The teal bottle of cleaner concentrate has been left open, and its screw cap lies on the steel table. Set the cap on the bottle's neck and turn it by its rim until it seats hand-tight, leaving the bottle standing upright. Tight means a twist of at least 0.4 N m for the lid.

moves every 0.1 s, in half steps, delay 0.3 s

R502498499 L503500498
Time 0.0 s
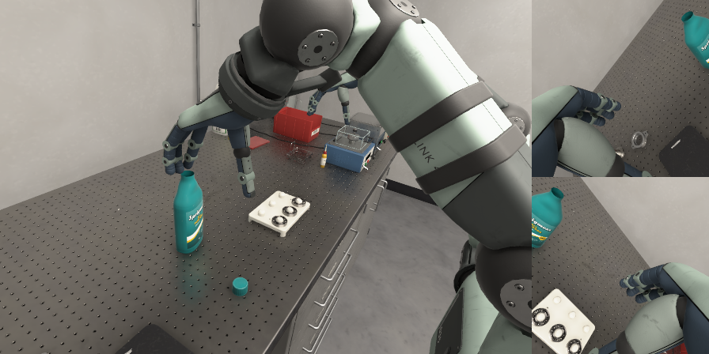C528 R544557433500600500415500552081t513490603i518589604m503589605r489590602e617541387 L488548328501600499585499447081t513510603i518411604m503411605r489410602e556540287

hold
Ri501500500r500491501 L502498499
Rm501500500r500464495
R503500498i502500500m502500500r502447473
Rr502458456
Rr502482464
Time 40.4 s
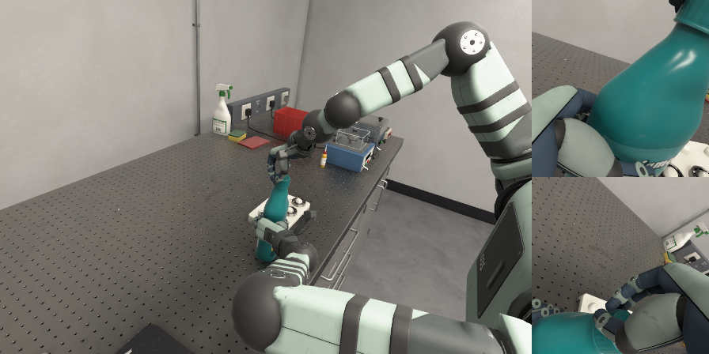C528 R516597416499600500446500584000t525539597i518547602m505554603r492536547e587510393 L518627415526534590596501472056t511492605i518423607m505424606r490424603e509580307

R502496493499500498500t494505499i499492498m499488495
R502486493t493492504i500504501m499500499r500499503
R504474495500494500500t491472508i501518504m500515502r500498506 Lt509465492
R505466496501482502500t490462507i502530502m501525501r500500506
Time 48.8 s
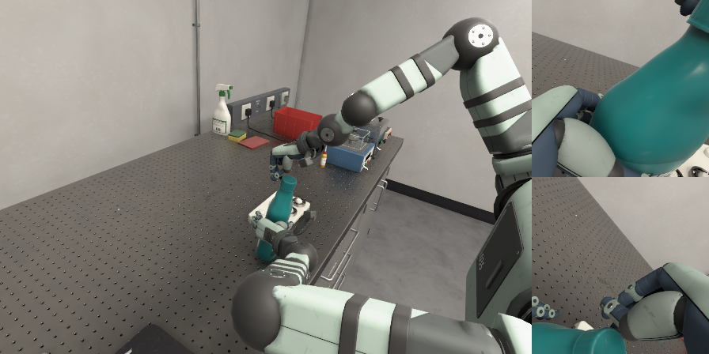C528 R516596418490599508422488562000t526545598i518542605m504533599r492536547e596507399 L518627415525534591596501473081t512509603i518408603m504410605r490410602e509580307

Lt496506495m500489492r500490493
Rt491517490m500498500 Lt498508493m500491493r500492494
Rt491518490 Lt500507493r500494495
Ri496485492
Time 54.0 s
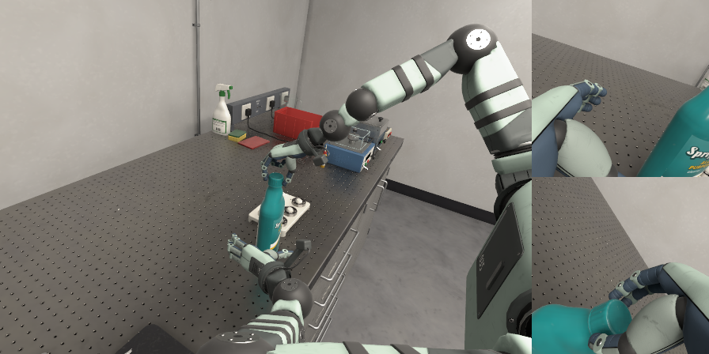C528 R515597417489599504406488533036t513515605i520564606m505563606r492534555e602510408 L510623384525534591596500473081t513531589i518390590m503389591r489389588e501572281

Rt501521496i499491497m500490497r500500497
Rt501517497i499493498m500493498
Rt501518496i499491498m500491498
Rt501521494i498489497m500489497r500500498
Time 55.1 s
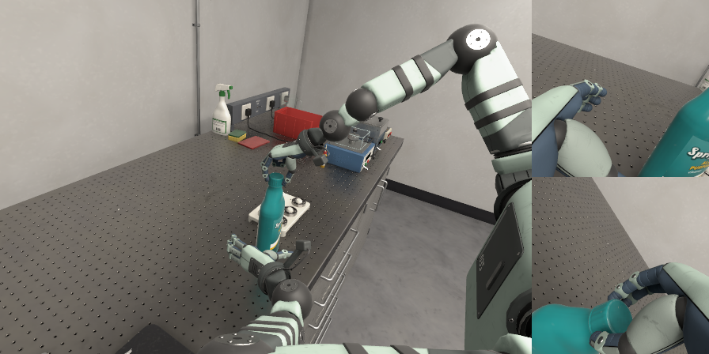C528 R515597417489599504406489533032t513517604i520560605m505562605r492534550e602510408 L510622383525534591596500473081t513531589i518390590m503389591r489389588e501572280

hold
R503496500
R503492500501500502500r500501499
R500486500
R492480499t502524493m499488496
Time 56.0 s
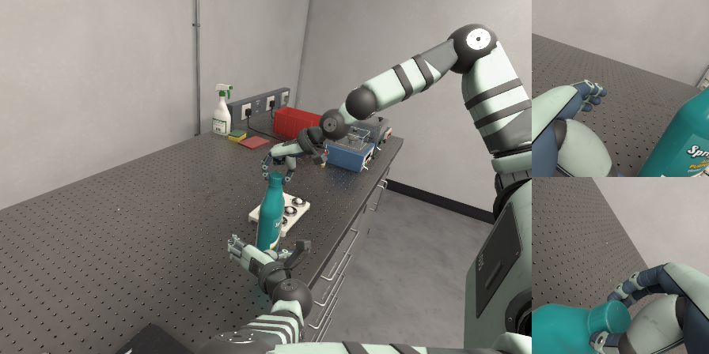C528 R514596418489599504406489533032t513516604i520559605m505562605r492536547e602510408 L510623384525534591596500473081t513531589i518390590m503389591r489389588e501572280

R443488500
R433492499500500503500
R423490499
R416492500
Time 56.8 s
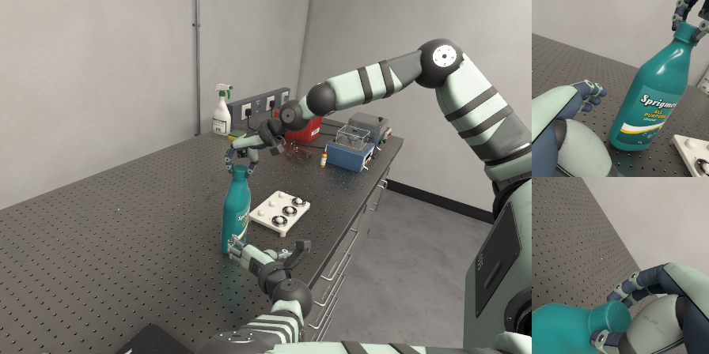C528 R489594418489599503406488533031t513517604i520559605m504562605r492536547e584518401 L510623384525534591596500473081t513531589i518390590m503389591r489389588e501572280

R450488502
R460492502
R471496501
R481500501
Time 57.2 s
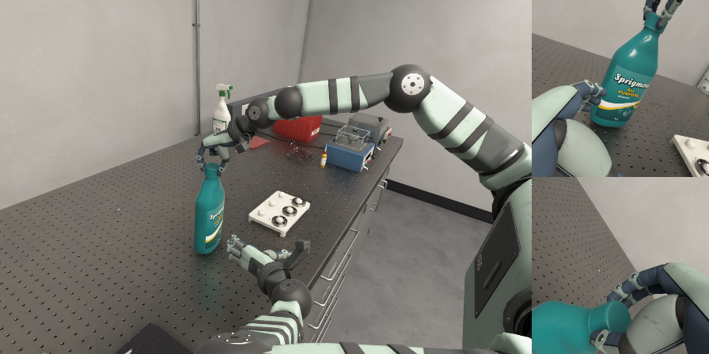C528 R474594418489599504406489533030t513517604i520559605m504562605r492536547e571530395 L510623384525534591596500473081t513531589i518390590m503389591r489389588e501572280

R490500500 L504498499
R500502497t501531488
R506502498
R509500499
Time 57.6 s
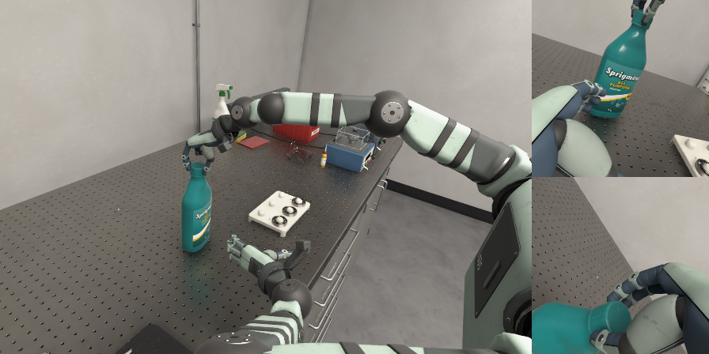C528 R464595418489599504406488533030t513517604i520559605m504562605r492536547e564542391 L510623384525534591596500473081t513531589i518390590m503389591r489389588e501572280

R510498500
hold
hold
R507498500
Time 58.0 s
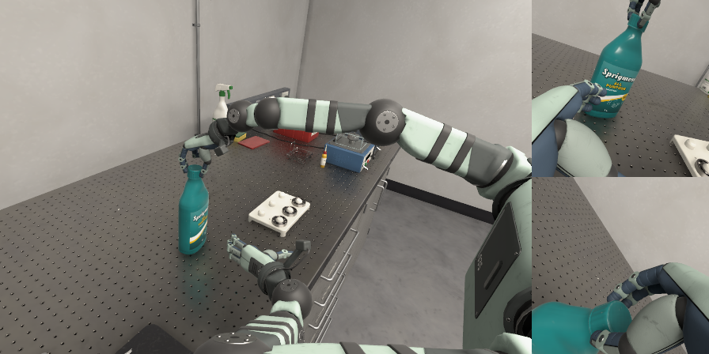C528 R463596418488599504406488533030t513518604i520559605m504562605r492536547e563545390 L510623384525534591596500473081t513531589i518390590m503389591r489389588e501572280

hold
R509498499
hold
hold
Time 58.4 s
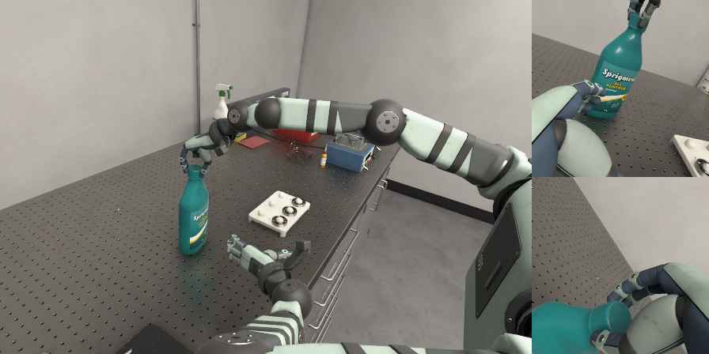C528 R463596418488599504406487533030t513518604i520559605m504562605r492536547e563545390 L510623384525534591596500473081t513531589i518390590m503389591r489389588e501572280

R507492500
hold
hold
hold
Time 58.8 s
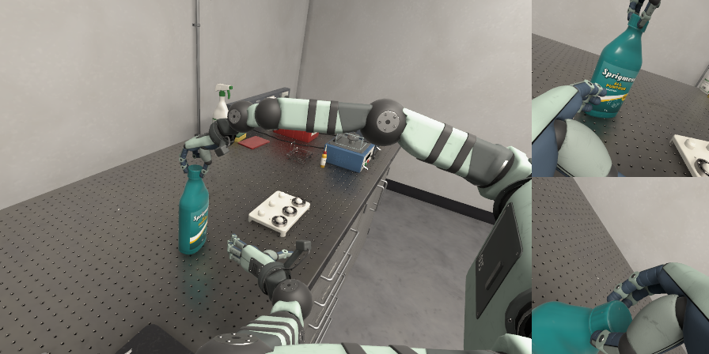C528 R463596418488599504406487533030t513518604i520559605m504562605r492536547e563545390 L510623384525534591596500473081t513531589i518390590m503389591r489389588e501572280

hold
R509492499
hold
hold
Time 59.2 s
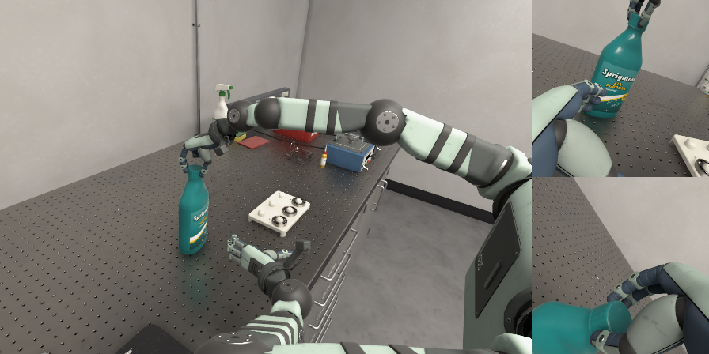C528 R463596418489599504406488533030t513518604i520559605m504562605r492536547e563545390 L510623384525534591596500473081t513531589i518390590m503389591r489389588e501572280

hold
R509496499t501525492i498488497m500486495
R509504499t500510498i499495499m500495498
Rt500499500i500501500m500501500
R509504499
hold
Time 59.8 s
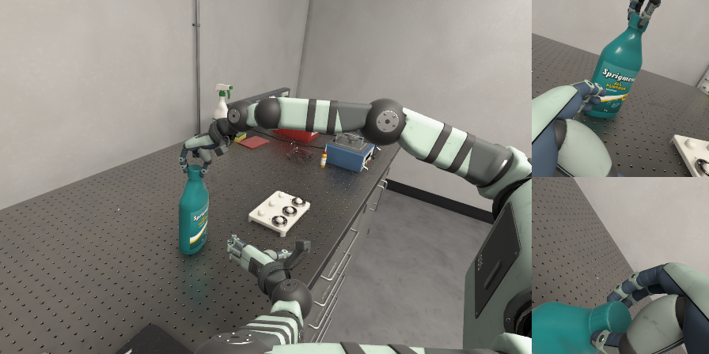C528 R463596418488599504406488533031t513517604i520559605m504562605r492536547e563544390 L510623384525534591596500473081t513531589i518390590m503389591r489389588e501572280

Rt500500499i500501500m500501500
Rt500498500i500502500m500502500
R507498500t500493500i500506500m500506500r500499502
R510478500t499492500i499510500m501509500r500499504
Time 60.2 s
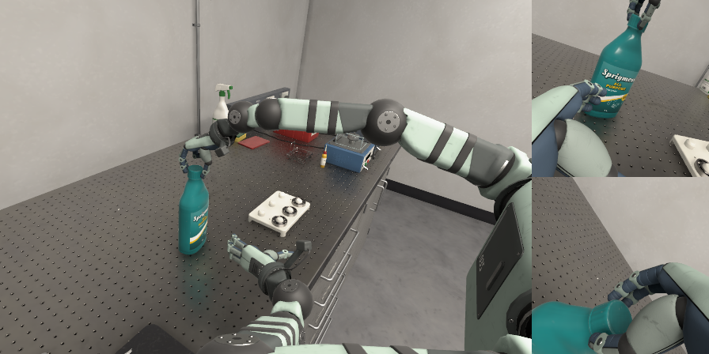C528 R463597418488599505406487533035t513515604i520561605m504564605r492536547e563545390 L510622383525534591596500473081t513531589i518390590m503389591r489389588e501572280

R514452499t500491500i499514499m501510500r500498505
R531436492t500491500i498515498m501510499r500499505
R551432485t500491500i499512499m500510499r500500504
R569442479t500491500i500507500m500510500r500500503
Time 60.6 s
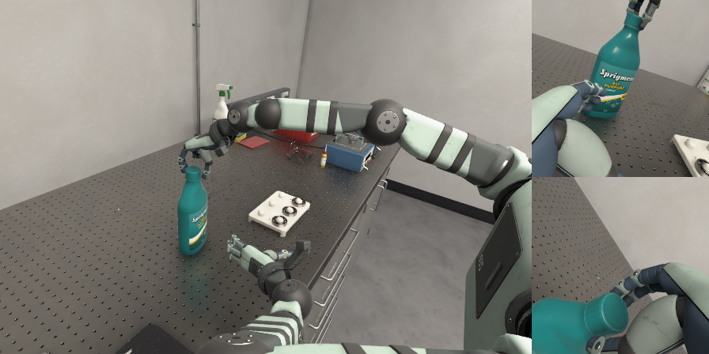C528 R463596418489599504406488533047t513510604i521568605m505570606r492535549e563544390 L510623384525534591596500473081t513531589i518390590m503389591r489389588e501572280

R581456476i501501501m500505500
R577468476m500501500
R565474480
R548480485m500499500
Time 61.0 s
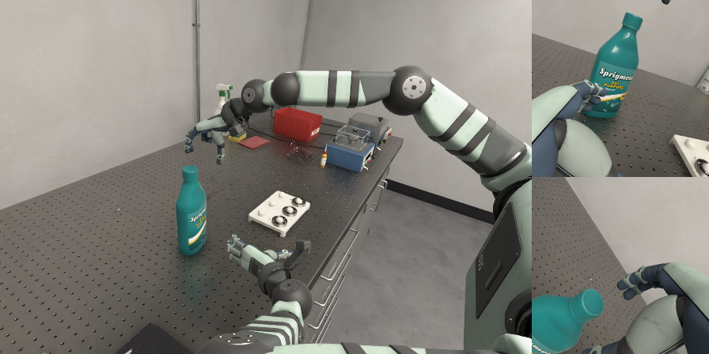C528 R470584416488599505407487533069t513500604i519583604m505581605r492534554e572526392 L510623384525534591596500473081t513531589i518390590m503389591r489389588e501572280

R535484490
R520492493
hold
hold
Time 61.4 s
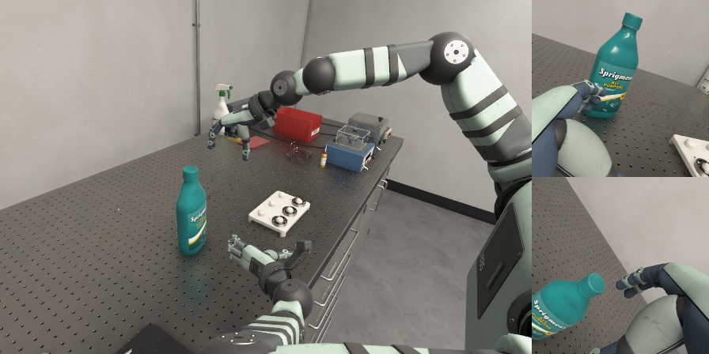C528 R485577412488599504407487533075t513496604i520583605m505584605r492534555e584513394 L510622384525534591596500473081t513531589i518390590m503389591r489389588e501572280

R503498500
hold
hold
hold
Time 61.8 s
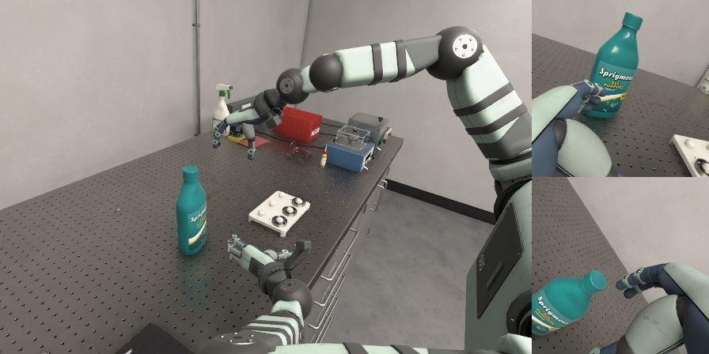C528 R488576411488599504407487533075t513496604i520583605m505583605r492534555e586512394 L510623384525534591596500473081t513531589i518390590m503389591r489389588e501572281

hold
hold
hold
hold
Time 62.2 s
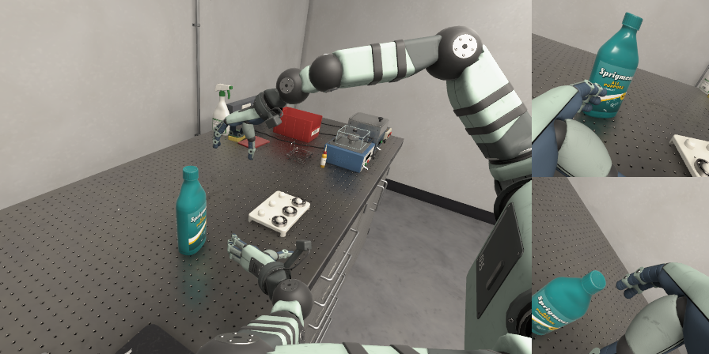C528 R488576411488599504406488533075t513496604i520583605m505583605r492534555e586512394 L510623384525534591596500473081t513531589i518390590m503389591r489389588e501572281

hold
hold
hold
hold
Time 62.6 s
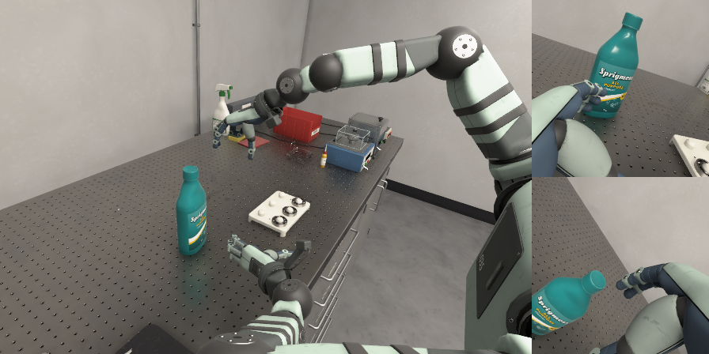C528 R488576411488599504406488533075t513496604i520583605m505583605r492534555e586512394 L510623384525534591596500473081t513531589i518390590m503389591r489389588e501572281

done
